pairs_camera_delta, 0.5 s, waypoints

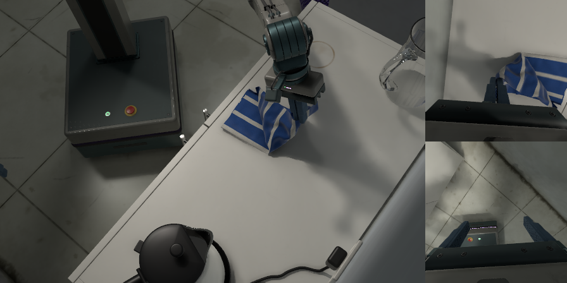R -599 88 1224, 9 41 91, -99 13 4, 110. L 190 -55 1028, 26 65 72, -80 -27 54, 2. Camera 1839, -9 -41 -91

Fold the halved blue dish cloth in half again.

R: position x=+0 y=+0 z=+0 rotation rx=+0.0 ry=+0.1 rz=+0.0 | L: position x=+44 y=+42 z=+20 rotation rx=+8.9 ry=-7.3 rz=+4.0 grip=-2
